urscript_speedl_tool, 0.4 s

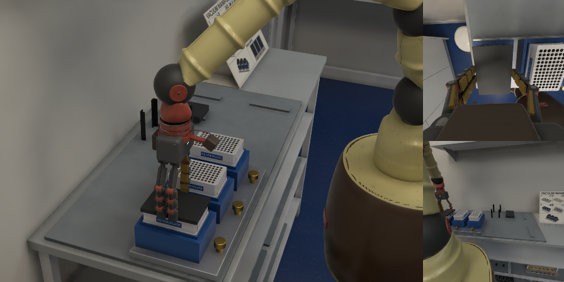R -55 743 931, 1 100 -3, 32 3 95, 89. Base. Camera 1752, 2 53 85, 100 -3 0

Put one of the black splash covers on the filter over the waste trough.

speedl(in_tool([-0.001, 0.000, 0.010, -0.06, 0.04, 0.00]), a=5)
rq_move(95)
set_base([0.000, 0.000, 0.000])
